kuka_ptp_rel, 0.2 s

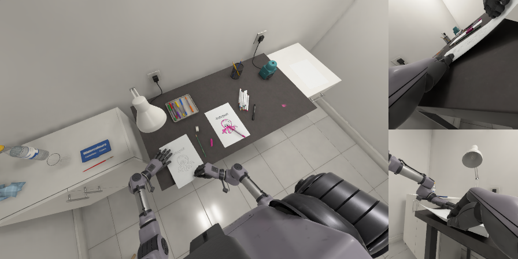R joints -33 5 95 113 -51 -90, 227 -53 780, 26 77 -58, 76 21 62, 0, tips 14 40 125, 21 50 125, 5 50 126, -11 48 122, -28 48 109. L joints -1 1 77 62 -61 -89, 402 105 703, 16 -32 -94, -41 84 -35, 29, tips 56 -104 75, 30 -143 97, 5 -153 102, -20 -144 98, -44 -122 85. Torso joints 528. Base. Camera 209 -28 1615, 32 -18 -93, -50 -87 0

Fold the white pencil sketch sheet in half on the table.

R: PTP_REL {A1 -0.84, A2 -0.73, A3 3.80, A4 -6.11, A5 1.93, A6 8.05}
L: GRIP(14.9)
